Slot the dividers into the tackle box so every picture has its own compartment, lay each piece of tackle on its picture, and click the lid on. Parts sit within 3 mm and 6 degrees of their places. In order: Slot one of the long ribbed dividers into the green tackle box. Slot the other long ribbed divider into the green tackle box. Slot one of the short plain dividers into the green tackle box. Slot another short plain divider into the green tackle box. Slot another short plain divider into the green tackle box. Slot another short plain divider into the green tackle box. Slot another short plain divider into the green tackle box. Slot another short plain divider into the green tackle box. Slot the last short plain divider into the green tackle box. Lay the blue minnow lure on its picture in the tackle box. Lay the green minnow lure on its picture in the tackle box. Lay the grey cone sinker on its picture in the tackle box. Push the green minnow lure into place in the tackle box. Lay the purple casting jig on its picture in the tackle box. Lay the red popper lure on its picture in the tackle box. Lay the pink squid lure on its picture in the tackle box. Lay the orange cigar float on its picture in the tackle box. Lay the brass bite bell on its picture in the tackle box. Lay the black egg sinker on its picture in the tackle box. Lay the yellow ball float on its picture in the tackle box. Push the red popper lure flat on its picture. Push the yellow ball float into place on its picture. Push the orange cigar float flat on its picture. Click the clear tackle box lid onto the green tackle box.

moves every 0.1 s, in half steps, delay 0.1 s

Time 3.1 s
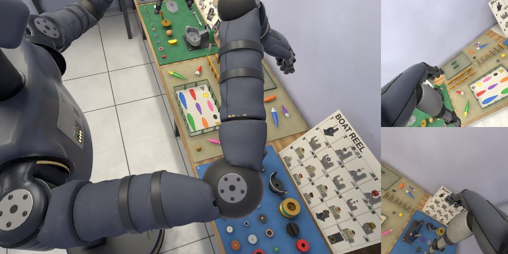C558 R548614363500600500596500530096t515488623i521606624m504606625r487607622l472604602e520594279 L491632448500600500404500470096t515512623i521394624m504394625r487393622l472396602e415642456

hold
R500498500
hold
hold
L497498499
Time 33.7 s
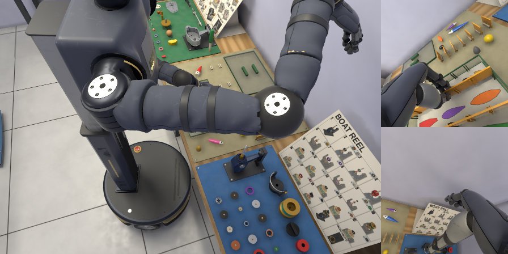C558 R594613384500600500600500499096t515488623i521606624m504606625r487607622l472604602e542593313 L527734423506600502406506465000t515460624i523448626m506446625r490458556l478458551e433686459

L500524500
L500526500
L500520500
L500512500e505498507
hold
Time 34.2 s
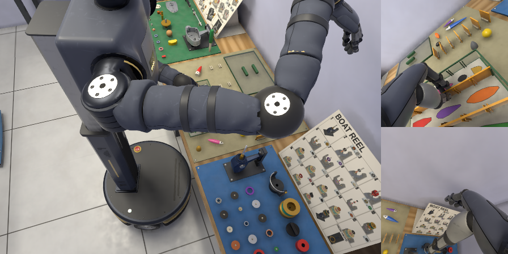C558 R594613384500600500600500499096t515488623i521606624m504606625r487607622l472604602e542593313 L527739422506600501406505465000t515460624i523448626m506447625r490458556l478458551e433686459

hold
L500504500500500500500
hold
L500500500
hold
hold
hold
L500500500
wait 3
Lt502487495m500506497r499499500
Lt501494498i499504498m500503498
Lt500501500i500499500m500499500r500501500
Lt500501500i500498500m500498500r501501500
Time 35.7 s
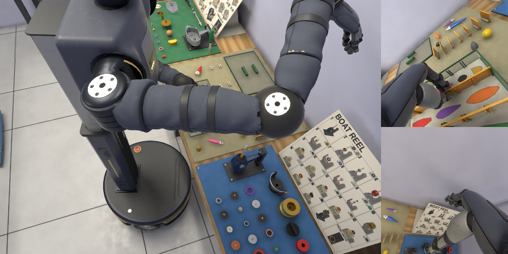C558 R594613384500600500600500499096t515488623i521606624m504606625r487607622l472604602e542593313 L527739423506600501406506465000t515461624i523448626m506447625r490457556l478458551e434686459

Lt500503500i500497500m500497500
Lt500503500i500496500m500496500
Lt500507500i500492500m500494500r500501502l500501501
Lt500504500r499501504l501503503
Ll501502505
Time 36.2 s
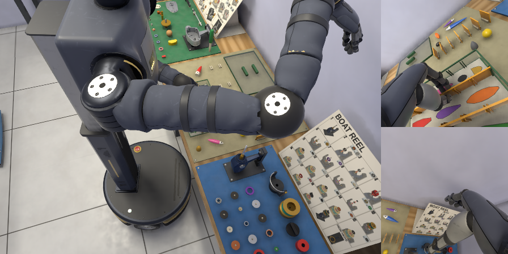C558 R594613384500600500600500499096t515488623i521606624m504606625r487607622l472604602e542593313 L527739423506600501406506465011t514467624i523441626m506441625r491459557l478459552e434686459

Lr500501506l500501503
Lt501500500l500500502
L500490500r500500504l500500502
L500476500r500500502
L506462500500512500500r500500502
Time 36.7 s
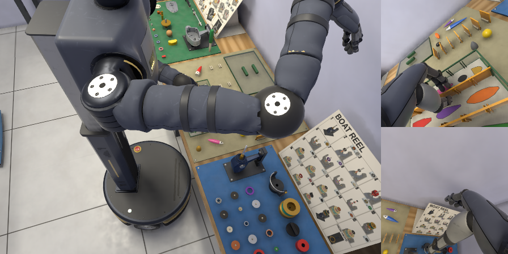C558 R594613384500600500600500499096t515488623i521606624m504606625r487607622l472604602e542593313 L527738423506600501406506465015t515468624i523438626m506439625r490460564l478461557e434686459

L515450499500532500500l501500502
L539450500501552502500
L564462499499568503500m501499500e601492603
L582476497500576504500l500500501e630480611
L588486496501580504500e641466601
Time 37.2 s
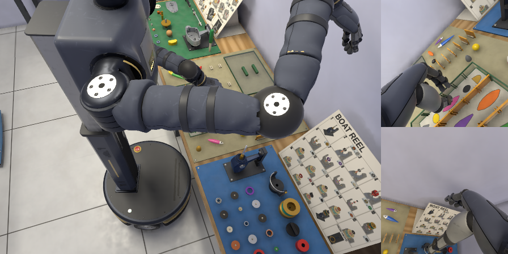C558 R594613384500600500600500499096t515488623i521606624m504606625r487607622l472604602e542593313 L537727422505600499400505507015t515468624i523438626m506438625r490460566l479461559e453684480

L588492496501580504500
L588496496499580503500
L589498498499580503500
L590500500501578502500
L584500500501570502500e610460490
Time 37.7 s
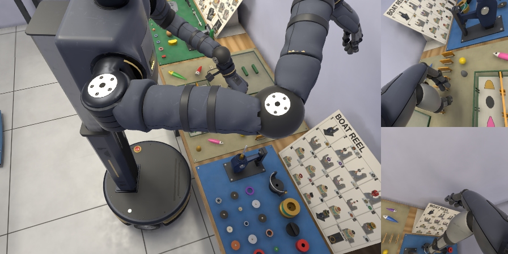C558 R594613384500600500600500499096t515488623i521606624m504606625r487607622l472604602e542593313 L557726421501600499426501567015t515468624i523438626m507438625r490460566l479461559e483673494

L572500498500560500500
L552498495498546501500
L535496497497530499500
L519498499499518498500
hold
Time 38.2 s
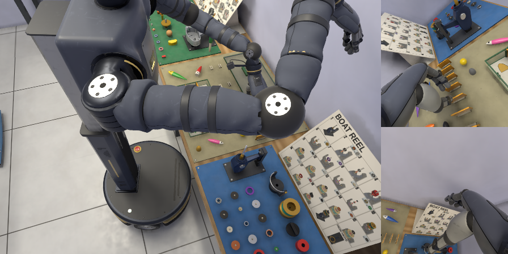C558 R594613384500600500600500499096t515488623i521606624m504606625r487607622l472604602e542593313 L574726420500600499467500594015t515468624i523438626m507438625r490460566l479461559e504666489

hold
hold
L500502500t500499500i500502500
L500514500t500497499i500502499m499501500
L499528503501498502500t500492498i500504499m499503499r500500498l500500499
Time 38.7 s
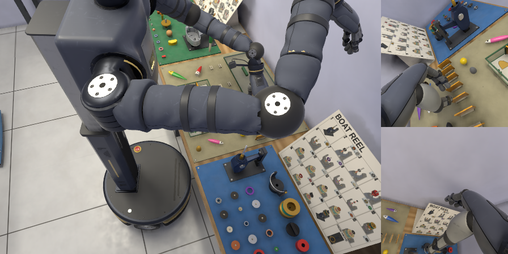C558 R594613384500600500600500499096t515488623i521606624m504606625r487607622l472604602e542593313 L575726420500600500470500595014t515468624i523439626m507438625r490460566l479461559e505666488

L499540503t500499500i501500500m500502500r499500500l500500501
L499548503t500502501r500500501l500500501
L498544501i500499500l500500501
L500534500
L500522500
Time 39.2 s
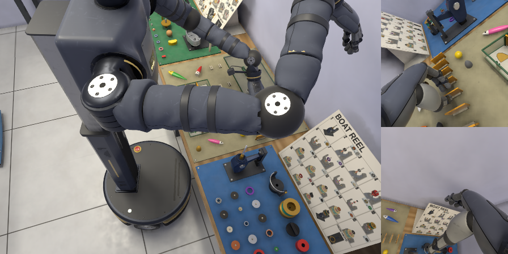C558 R594613384500600500600500499096t515488623i521606624m504606625r487607622l472604602e542593313 L575737421499600500469500595012t515466624i524440625m507440625r490460566l478461560e505669485

L499514498
hold
L500502500
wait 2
Lt500495500i500503500m500504500
Lt500494500i500504500
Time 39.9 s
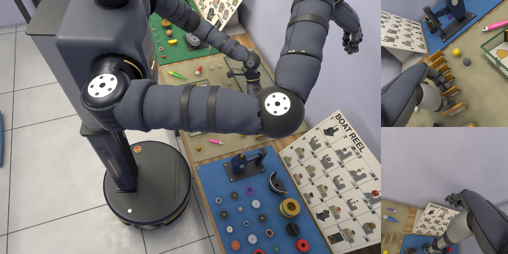C558 R594613384500600500600500499096t515488623i521606624m504606625r487607622l472604602e542593313 L575740421499600500469500595012t515467625i524440625m507440625r490460566l478461560e505670483

Lm500505500
Lt500495500i500504500m500505500
Lt500495500i500504500m500505500
Lt500499500i500504500m499500500
Lt500497499i500502500m500501499
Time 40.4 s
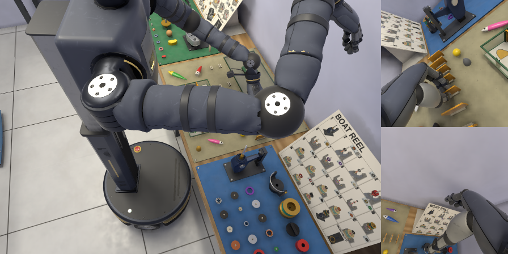C558 R594613384500600500600500499096t515488623i521606624m504606625r487607622l472604602e542593313 L575740421499600500469500595000t515461625i524445625m507446626r490460566l478461560e505670483

L500496500t500492497i499502499m499503498r500500499l501500499
L500490500t501486495i499503498m500507497r500500497l501500497
L500476500t502483494i498506498m499508497
L498464501i499507497r500500497l501500497
L494444502501500497500t501485494r500500497l501500497
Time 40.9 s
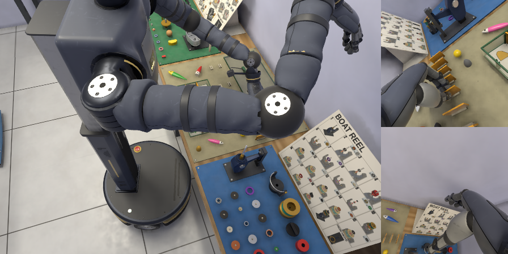C558 R594613384500600500600500499096t515488623i521606624m504606625r487607622l472604602e542593313 L575736421499600500469500595000t515459624i523445626m506446625r490460564l479461557e505669485

L483432506
L450440521500500496500m500508496r500500497l500500498
L411460536499500492500r500500497l500500498
L389480544500500489500
L385494546500502489500t501485495r499499497l500499498
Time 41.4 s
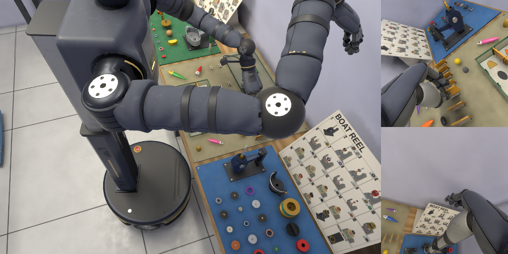C558 R594614384500600500600500499096t515488623i521606624m504606625r487607622l472604602e542593313 L562722426505600501469501595000t515459624i524446625m507446625r491460559l479461554e491662502

L385504546501502491500
L389512544499502492500
L405516538500502494500r500499499l500499499
L424518531500500494500
L448518520500500496500
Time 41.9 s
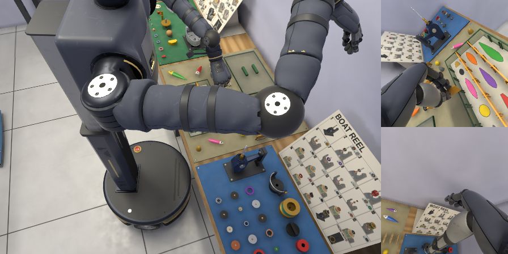C558 R594613384500600500600500499096t515488623i521606624m504606625r487607622l472604602e542593313 L536724437513599501470503595000t515459625i524446625m507446625r490460557l479460552e473651515

L466514513r500498499l500499499
L483508506
hold
hold
hold
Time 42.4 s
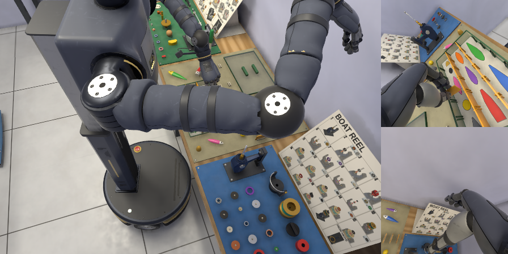C558 R594613384500600500600500499096t515488623i521606624m504606625r487607622l472604602e542593313 L527727440515599501470504595000t515459625i524446625m507446625r490457556l478458551e468646518

L500506500500502500500
L501514502500504500500
L501516502500504500500
L500514500
L497510499
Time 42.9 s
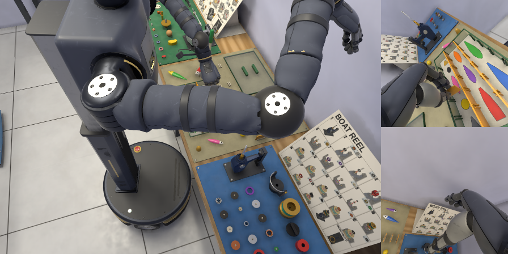C558 R594613384500600500600500499096t515488623i521606624m504606625r487607622l472604602e542593313 L528729441515599501473503596000t515459625i524446625m507446625r490457556l478458551e469647517

L496506500
L498506501498500505500
L503506501496500512500
L507506502496500517500
L509506501494500519500
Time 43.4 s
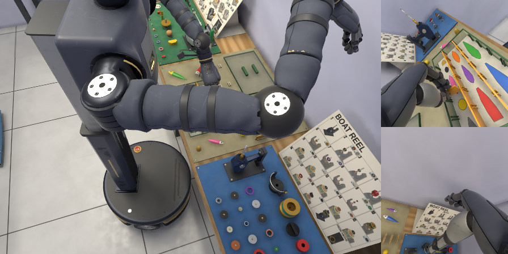C558 R594613384500600500600500499096t515488623i521606624m504606625r487607622l472604602e542593313 L528732441508600498472504596000t515459625i524446625m507447625r490457556l478458551e471649516

L507504502494500513500
L503500501t502485494
hold
hold
hold
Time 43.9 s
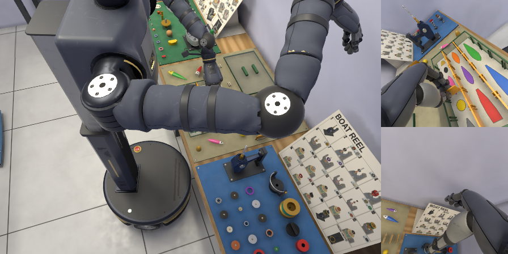C558 R594613384500600500600500499096t515488623i521606624m504606625r487607622l472604602e542593313 L528732441502600496472505596000t516459625i524446625m507446625r490457556l478458551e473649516

L502512499501500502500
L502522499
L500528500
L498528501
L497522499
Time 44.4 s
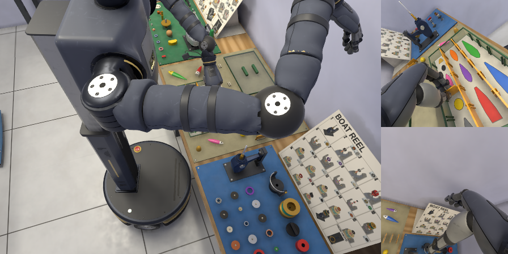C558 R594613384500600500600500499096t515488623i521606624m504606625r487607622l472604602e542593313 L528737441501600496472504596000t516459624i524446625m507447625r490457556l478458551e473653514

L499514498
hold
hold
hold
L500500500
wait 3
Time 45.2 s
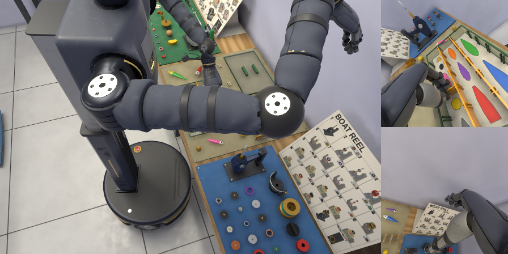C558 R594613384500600500600500499096t515488623i521606624m504606625r487607622l472604602e542593313 L528739441502600496472504596000t516459625i524446625m507447625r490457556l478458551e473653513

hold
L500500500
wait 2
Lt502486495i498506498m499507497
Lt501493498i499503499m499503499
Lt500501500i501500500m500500499
Lt500502500i500499500m500499500
Lt500503500i500497500m501497500
Lt500503500i500496500m500496500
Lt500505500i500494500m500494500r500501502l500501502
Li500497500r500501504l500501503
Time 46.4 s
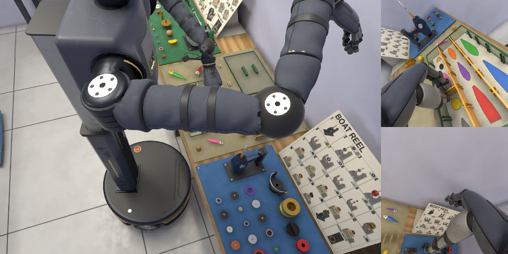C558 R594613384500600500600500499096t515488623i521606624m504606625r487607622l472604602e542593313 L528739441502600496472504596006t515463625i524443625m507443625r490457556l478458551e473653513

Lr500503505l501503504
Lr500501506l501501505
Li499500500
L500490500r500500504l500500503
L500476500
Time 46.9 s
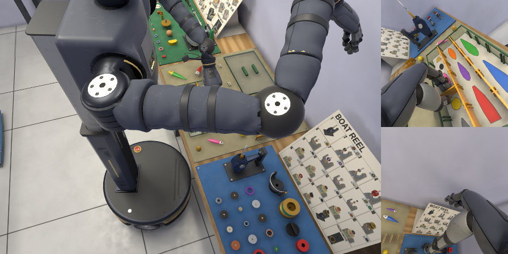C558 R594613384500600500600500499096t515488623i521606624m504606625r487607622l472604602e542593313 L528739441501600496472504596012t515467625i524440625m507439625r490459563l479460557e473653513

L512458498r500500502l500500502
L531444492501500502500
L564446482l500500501
L599462473503498501500
L618480468
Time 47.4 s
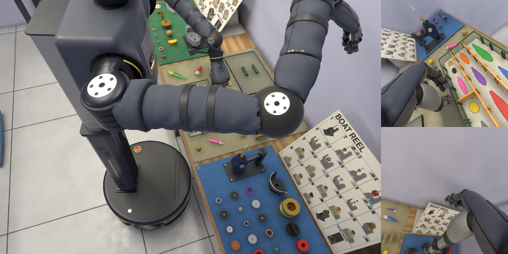C558 R594613384500600500600500499096t515488623i521606624m504606625r487607622l472604602e542593313 L538727438501600497472504596012t516467625i523440625m507439625r490459566l478461559e477651514

L626492465503498501500
L614500467504498500500
L594502473
L569502480502498499500
L546500487
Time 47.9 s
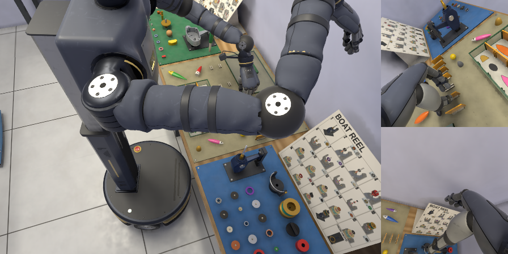C558 R594613384500600500600500499096t515488623i521606624m504606625r487607622l472604602e542593313 L567726430500600499470501596012t516467625i523440625m507439625r490459566l478461559e497662498

L525500493
hold
hold
hold
hold
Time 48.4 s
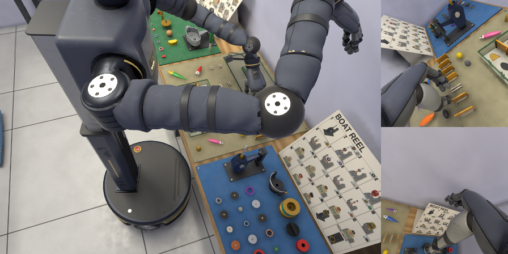C558 R594613384500600500600500499096t515488623i521606624m504606625r487607622l472604602e542593313 L572726429500600499470501595012t516467625i523440625m507439625r490459566l478461559e502663494

L501512502
L500528504503500501500
L499542503
L498548501502498499500
L499542498
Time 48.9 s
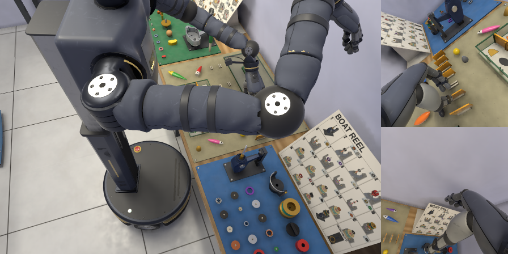C558 R594613384500600500600500499096t515488623i521606624m504606625r487607622l472604602e542593313 L572733430499600500470499595012t516467625i523440625m507439625r490459566l478461559e502665492

L500534500
L500522500
L498514501
L500506500
hold
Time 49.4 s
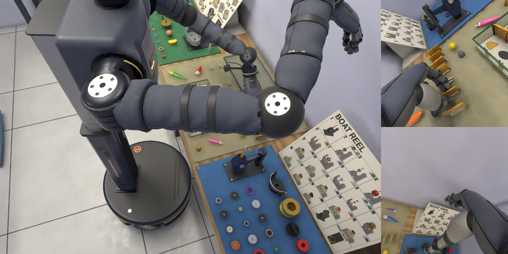C558 R594613384500600500600500499096t515488623i521606624m504606625r487607622l472604602e542593313 L572740430500600501469499595012t516467625i523440625m507439625r490459566l478461559e501668489

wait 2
Lt499494500i500504500m499505500
hold
Lt500494500i500504501m500506500
Lt500494499i500504500m500506499
L500498500i500505500m500505500
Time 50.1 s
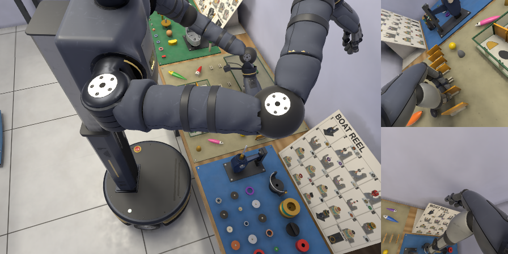C558 R594613384500600500600500499096t515488623i521606624m504606625r487607622l472604602e542593313 L572740430500600501469499595003t515461625i523444625m506444626r490459566l478461559e501668489

L500492500t500495499i500502499m500501499
L500482500t501490497i499503499m500503498r500500498l501500499
L498470501t502484494i499505497m499505496r500500497l501500497
L492452501i498507497m499507496
L484434502499500498500t501485494i498508497m499508496r500500497
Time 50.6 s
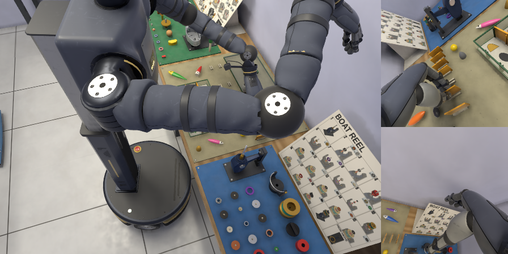C558 R594613384500600500600500499096t515488623i521606624m504606625r487607622l472604602e542593313 L572736430500600501469499595000t515459625i524445626m506445625r490459564l479461558e501667491

L453434505499500496500r500500497l501500498
L408452511500502494500l501499498e437464571
L375474513501502491500t502486495i499508497r500500497l500500498
L363490516500500489500l500500498
L362500514498500490500r499500497l500500498
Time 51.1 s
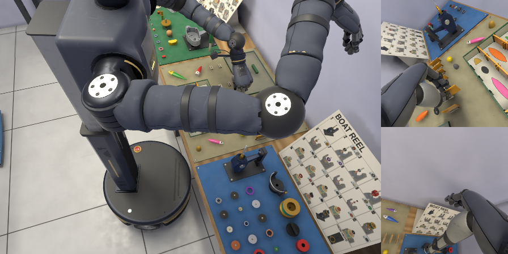C558 R594613384500600500600500499096t515488623i521606624m504606625r487607622l472604602e542593313 L551722432506600501470501595000t515458624i523446626m506446625r491460560l479460554e484656509

L365508515499502492500
L376514513502502493500
L397518509502502493500m500507497r500499499l500499499
L423518506
L448516505499500496500
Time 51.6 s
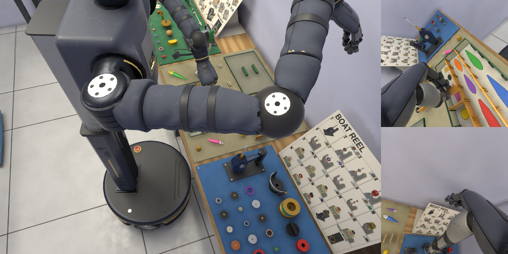C558 R594613384500600500600500499096t515488623i521606624m504606625r487607622l472604602e542593313 L519725435515599501471503596000t515459624i524446625m506446625r490459557l479460552e466645518

L472510504499500498500r500499499l500499499
hold
hold
L500502500r500499499
hold
